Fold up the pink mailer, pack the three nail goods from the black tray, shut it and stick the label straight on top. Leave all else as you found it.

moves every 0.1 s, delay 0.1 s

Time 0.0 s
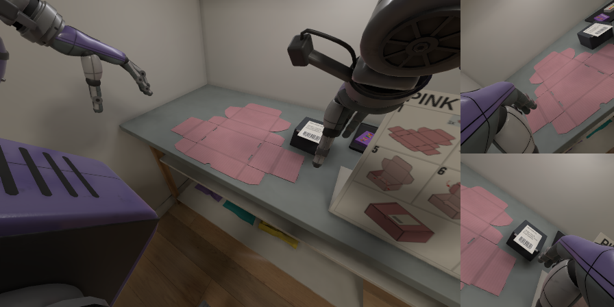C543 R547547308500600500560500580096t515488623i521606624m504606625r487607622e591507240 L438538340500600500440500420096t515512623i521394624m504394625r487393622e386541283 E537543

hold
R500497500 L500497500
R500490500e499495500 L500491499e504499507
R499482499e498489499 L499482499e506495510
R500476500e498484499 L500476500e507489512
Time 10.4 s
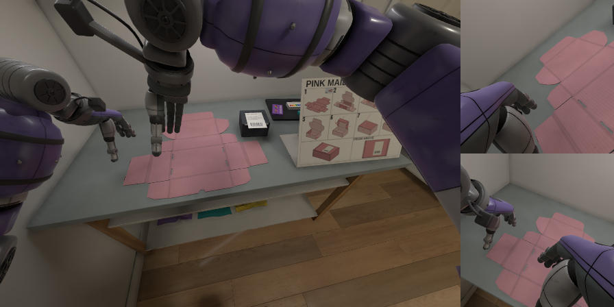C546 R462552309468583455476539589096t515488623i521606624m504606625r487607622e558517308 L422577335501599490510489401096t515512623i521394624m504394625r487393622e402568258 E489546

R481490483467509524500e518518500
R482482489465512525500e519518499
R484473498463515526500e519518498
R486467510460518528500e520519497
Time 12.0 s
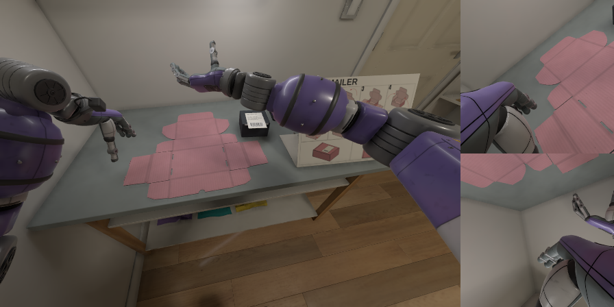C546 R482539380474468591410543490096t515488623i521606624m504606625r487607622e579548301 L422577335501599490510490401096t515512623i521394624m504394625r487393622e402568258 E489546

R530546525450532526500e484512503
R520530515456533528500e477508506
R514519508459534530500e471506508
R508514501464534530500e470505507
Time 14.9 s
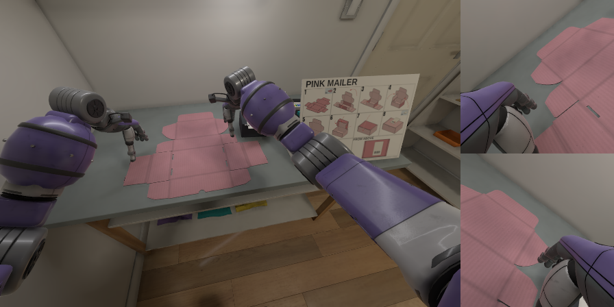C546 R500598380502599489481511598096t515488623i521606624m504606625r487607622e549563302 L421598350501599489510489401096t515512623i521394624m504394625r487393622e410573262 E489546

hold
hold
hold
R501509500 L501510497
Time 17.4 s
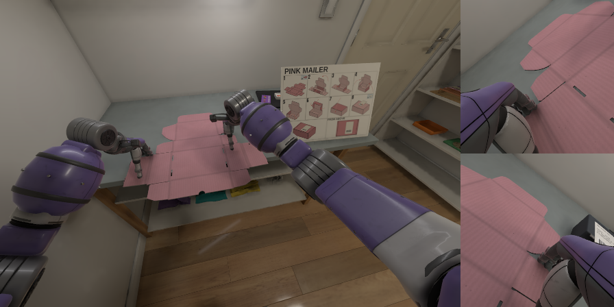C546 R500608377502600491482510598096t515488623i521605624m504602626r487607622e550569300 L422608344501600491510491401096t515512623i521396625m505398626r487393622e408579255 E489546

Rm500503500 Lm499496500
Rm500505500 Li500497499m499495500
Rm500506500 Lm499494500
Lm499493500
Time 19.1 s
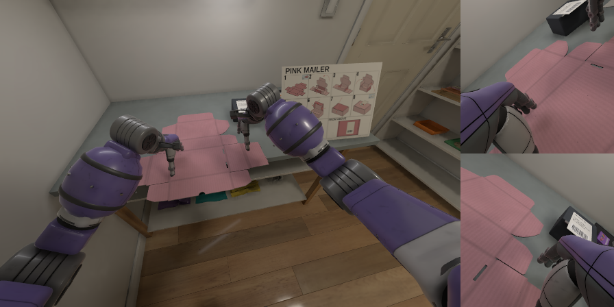C546 R517599366495599488483511598096t515488623i521604625m504607625r487607622e569573294 L462603341500600502497502400096t515512623i521394624m504393625r487393622e421585258 E489546

R508499502494503512500 L545506496504504500500
R504500504494504513500 L533508498503503500500
R503500505494504514500 L524510499
R502500506494504514500 L515512500
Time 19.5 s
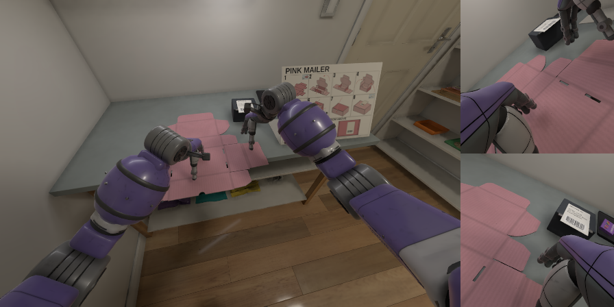C546 R518599367478596481485515598096t515488623i521604625m504607625r487607622e570574292 L474606340500600505493505400096t515512623i521394624m504393625r487393622e429588259 E489546

R502500506494504514500 L509513500501501500500
R502500505494504514500 L504509500505500501500
R502501505494504514500 L501504498510500502500e493506487
R502501505494504513500 L501502496513500502500
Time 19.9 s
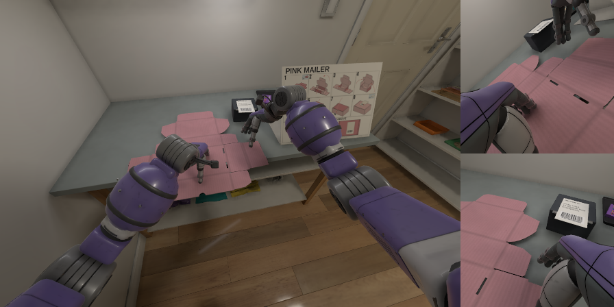C546 R518599369458587475487521597096t515488623i521604625m504607625r487607622e570575292 L476609340498599512493512401096t514513623i521394624m504393625r487393622e429591256 E489546

R502501506494504513500 L500502496514500502500
R503500506494504514500 L500502496514500503500
R503500506494504514500 L500502497513500503500
R502501505494504513500 L501502497513500503500t501499500
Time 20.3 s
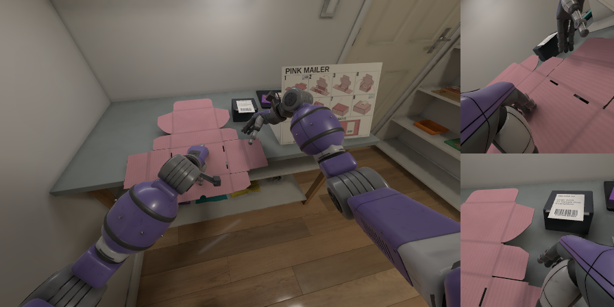C546 R519599372439574471487527595096t515488623i521604625m504607625r487607622e569575292 L476609340495595532492531405096t515513623i521394624m504393625r487393622e427594249 E489546

R501501505494504513500 L500502497513500502500
R502501505494504514500 L500502497513500502500
R502501505495504514500 L500503497514500503500
R502502505495504514500 L500503497514500503500t501498501
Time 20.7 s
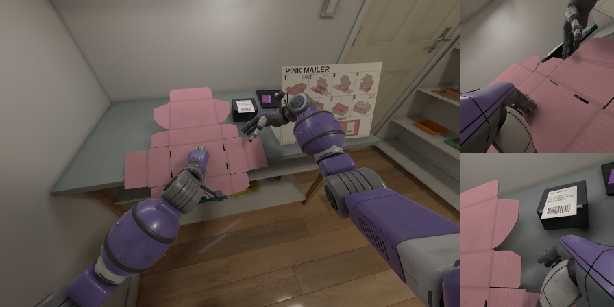C546 R519598374422555469486533593096t515488623i521604625m504607625r487607622e567576292 L477610339491585551490551414096t515513622i521394624m504393625r487393622e427598241 E489546

R501502504494504513500 L500503498513500503500
R500501503496502508500 L500502499508500502500
R500500501
Lm500500501
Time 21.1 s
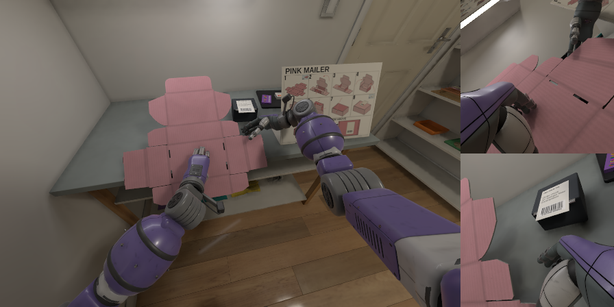C546 R519598375417545469485536592096t515488623i521604625m504607625r487607622e566575293 L477610338490580559489558419096t515512623i521394624m504393625r487393622e427600236 E489546

hold
R498501500
R485501497
R471500494 Lt501498500
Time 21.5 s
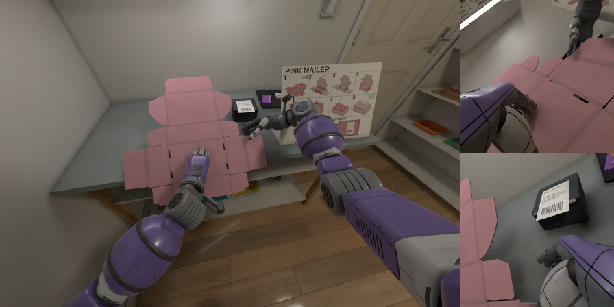C546 R516598374417546469485536592096t515488623i521604625m504607625r487607622e565576293 L477610338490580559489558419096t515512623i521394624m504394626r487393622e427600236 E489546

R464500493 Lm501500500
R463500493
R465500493 L500501501499500499500
R468498493 L500500502497500499500t501497501
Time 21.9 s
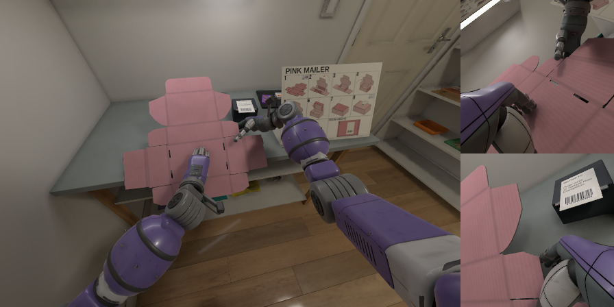C546 R501598371417546469485536592096t515488623i521604625m504607625r487607622e559580291 L477610338490580559489558419096t515512623i521394624m504393625r487393622e427600236 E489546

R477493492501500500500 L500500503493500499500t501497501m500501500e497495513
R487489492503500500500e502506495 L499500505488500498500t501496501
R492491493504500501500 L499501505484500497500
R492495494505500502500i500502499 L499502505483499497500
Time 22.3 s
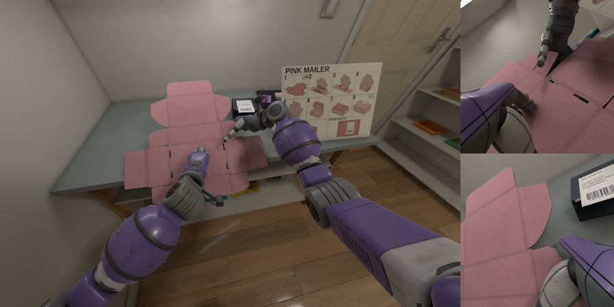C546 R494595368417547471485532594096t515488623i521605624m504607625r487607622e558582289 L476609339492590543491542410096t516511623i521394624m504393625r487393622e426597243 E489546

R493500496506500502500 L499503506482499497500
R493504497506499501500 L499505505481500498500t500498500
R493504497503497501500 L499507504480500498500t499501500
R494503496500494502500i503498501 L499508504480500497500t499504500
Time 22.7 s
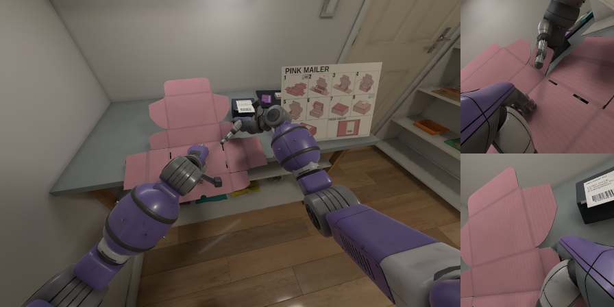C546 R492596367416547473484526595096t515488623i518608623m504607625r487607622e557585287 L476609340495597524493523403096t516508623i521394624m503394624r487393622e429593253 E489546

R496502497499492502500 L500509504481501497500
R497502497499492502500i504497502 L500509502482501497500
R498502496500493502500 L501509501483501497500t500501500m503501502
R498502496502494502500i505495502 L501509501484501498500m504502502
